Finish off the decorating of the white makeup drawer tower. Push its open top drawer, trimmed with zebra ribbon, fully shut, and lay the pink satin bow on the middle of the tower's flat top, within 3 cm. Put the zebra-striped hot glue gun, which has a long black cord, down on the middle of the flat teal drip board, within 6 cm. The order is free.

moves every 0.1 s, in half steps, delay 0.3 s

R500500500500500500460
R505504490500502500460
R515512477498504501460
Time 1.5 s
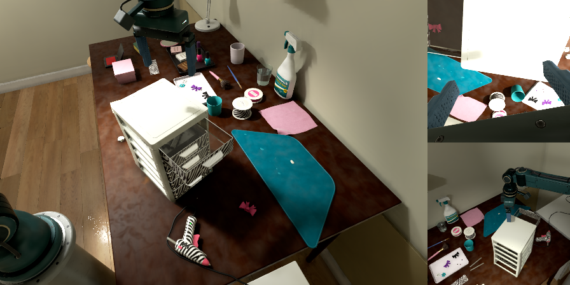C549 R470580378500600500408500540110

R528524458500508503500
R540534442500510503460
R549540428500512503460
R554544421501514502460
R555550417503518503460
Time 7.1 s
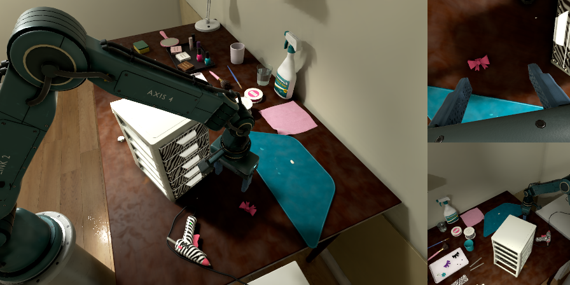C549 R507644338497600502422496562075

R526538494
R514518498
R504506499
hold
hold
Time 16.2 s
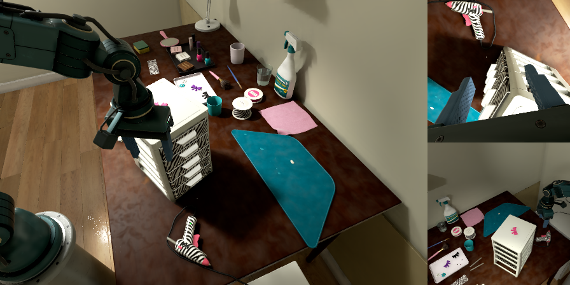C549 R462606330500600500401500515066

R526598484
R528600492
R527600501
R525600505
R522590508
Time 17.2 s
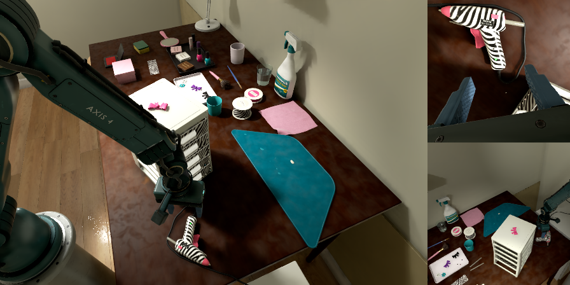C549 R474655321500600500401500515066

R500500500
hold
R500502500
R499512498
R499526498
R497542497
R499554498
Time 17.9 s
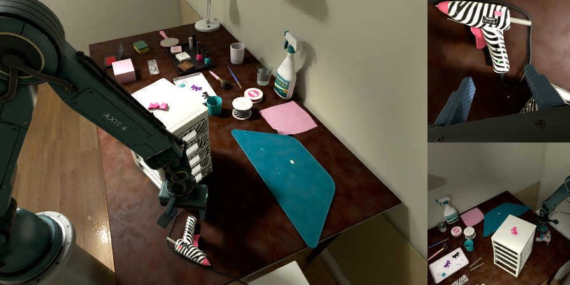C549 R476659322500600500401500514066

R499558498
R499556498
R499544498
R500530500
R501514502
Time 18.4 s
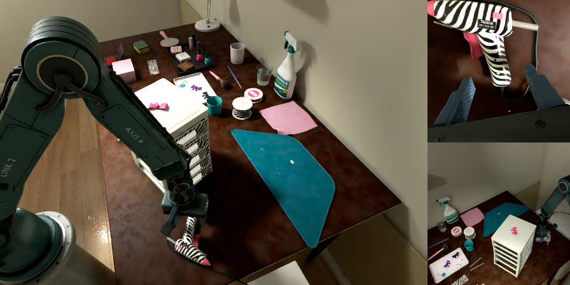C549 R475670321500600500401500514066

R500506500
hold
R500500500500500500460
R500498500500500500460
R500498500500500500460
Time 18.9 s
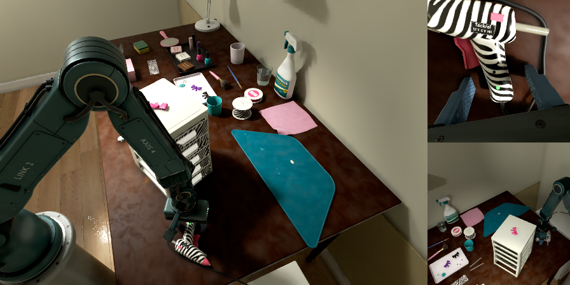C549 R475677321500600500401500514066

R500500500500500500460
R500500500500500500480
hold
hold
hold
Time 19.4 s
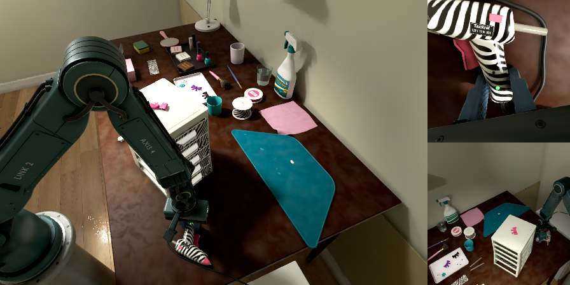C549 R475677321500600500401500514028

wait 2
R503490497500494500500
R506476495500488500500
R510462494500480500500
R516452494500472500500
R524450498500464500500
R531454503500462500500
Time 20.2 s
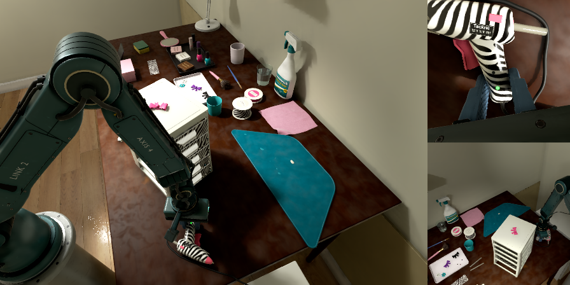C549 R476674321500600500400500508027

R537462510500462500500
R542470519500462500500
R547480528500462500500
R553488531500462500500
R557496536500462500500
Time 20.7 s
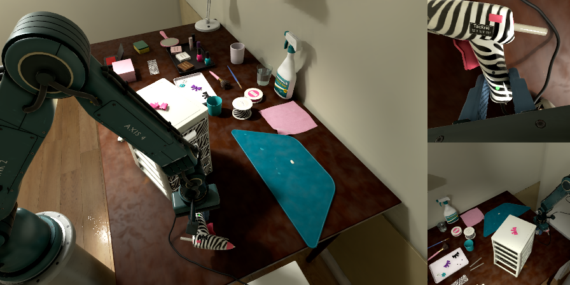C549 R484662321500600500403500475027

R560498541499460498500
R560500543499462498500
R560502543500462500500
R559502542502462499500
R559500542502462499500
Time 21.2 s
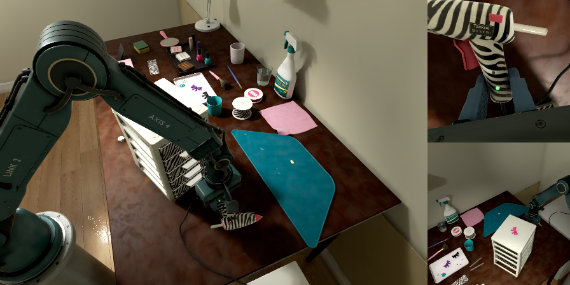C549 R498660331500600500418500442027

R562500542500462500500
R562502542500462500500
R560502543500462497500
R559502542500462497500
R562502542500462500500
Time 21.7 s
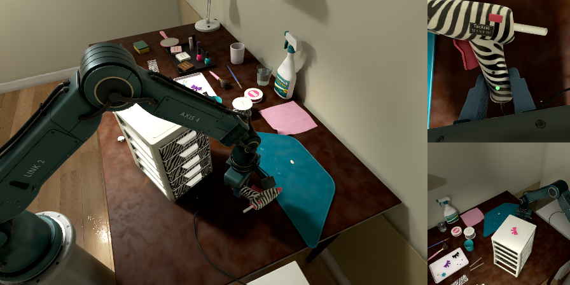C549 R514661342499600500444499417027

R562506542500462500500
R562516542502466499500
R562526542502470499500
R557534536500478497500
R547542531500486497500
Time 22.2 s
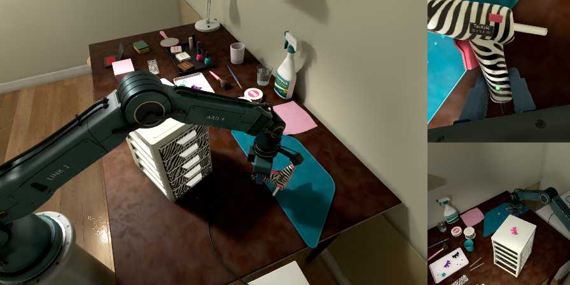C549 R531662354499600500476500403027

R538542523500492500500
R530538517500496500500
R519526510
R510512505
hold
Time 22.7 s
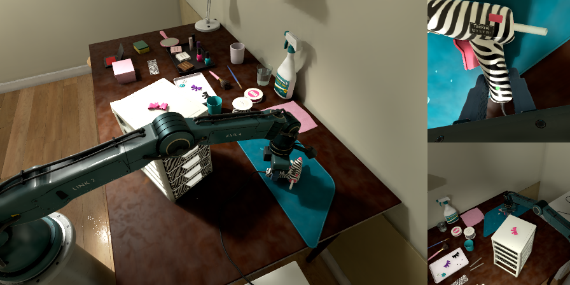C549 R543672362499600500491500400027

hold
hold
R500502500
R500506500
R500508500
R500508500
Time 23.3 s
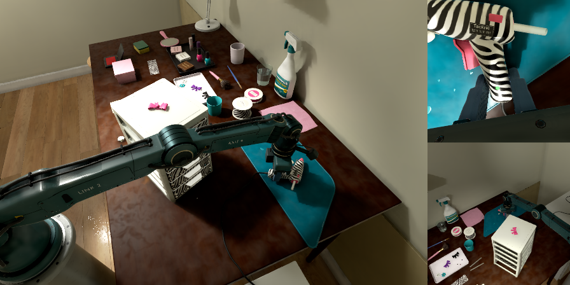C549 R545674363500600500491500400027

R500508500
R500510500
R500510500
R500500500
hold
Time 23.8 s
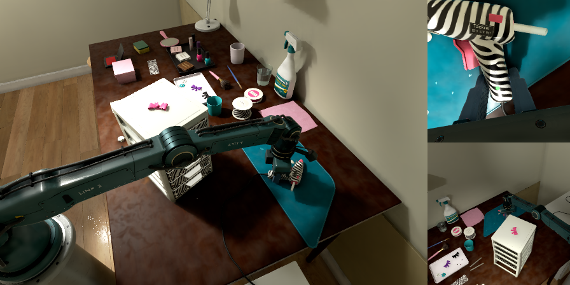C549 R545676363500600500491500400027

hold
hold
hold
hold
R500500500500500500531
hold
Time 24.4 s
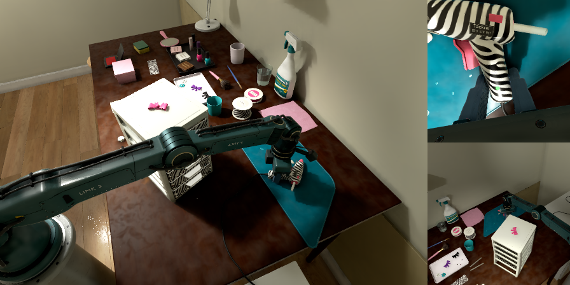C549 R545676363500600500491500400027

R500498500
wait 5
R500488500
R499472498
R497452500
R495438497
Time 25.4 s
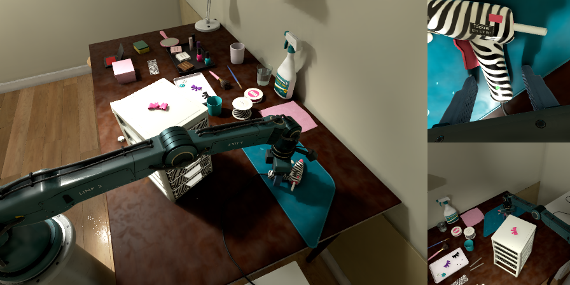C549 R545676363500600500491500400058

R485428494
R475424489
R471430488
R471442488
R478458490
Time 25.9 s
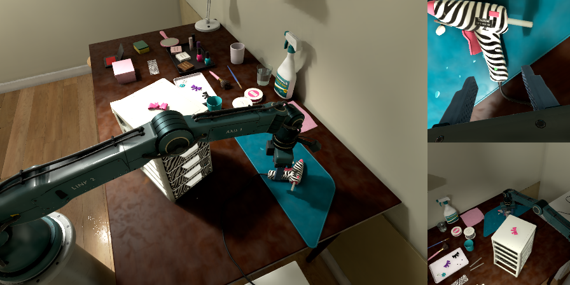C549 R543663362500600500491500400058

R484472493
R492484496
hold
hold
hold
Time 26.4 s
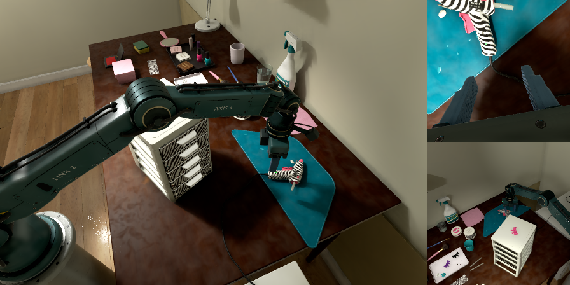C549 R537649359500600500491500400058

hold
hold
hold
hold
hold
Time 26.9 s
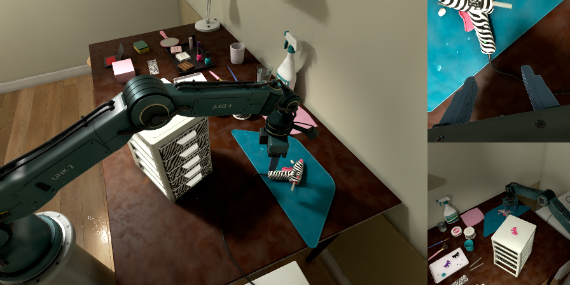C549 R537649359500600500491500400058

hold
hold
hold
hold
hold
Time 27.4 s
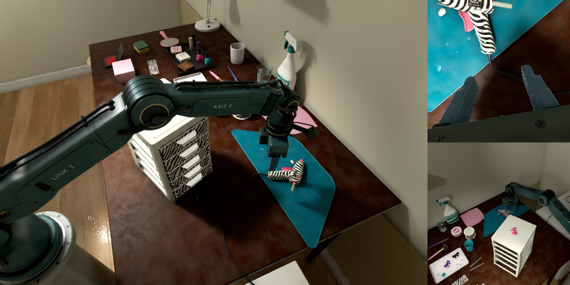C549 R537649359500600500491500400058

done
